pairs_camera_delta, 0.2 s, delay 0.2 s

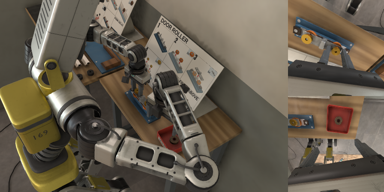R 65 96 1001, -2 67 74, 73 52 -45, 110. L -30 -27 1241, -1 67 74, -70 -54 47, 33. Base. Camera 970, 1 -67 -74

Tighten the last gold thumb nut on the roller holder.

R: position x=+0 y=+0 z=+0 | L: position x=+0 y=+0 z=+0 rotation rx=+0.5 ry=-23.1 rz=-25.6
